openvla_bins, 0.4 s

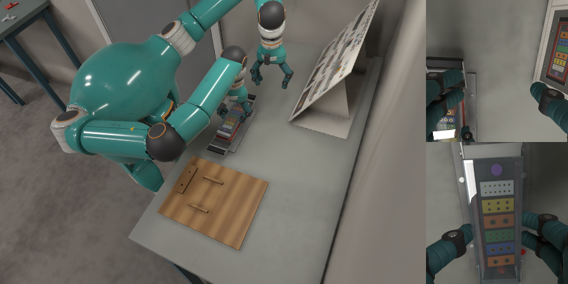R 68 -88 977, 5 58 81, -89 -35 31, 43, tips 0 -30 145, 12 30 146, -12 30 146. L 193 -198 959, 16 59 79, 88 28 -39, 70, tips 0 44 146, 12 -43 147, -12 -43 147. Base. Camera 793, -15 -60 -79

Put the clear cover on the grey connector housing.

125 130 130 126 137 120 57 128 128 128 128 128 128 128 128 128 128 128 128 128 128 128 142 128 128 128 128 128 128 128 128 128 128 128 128
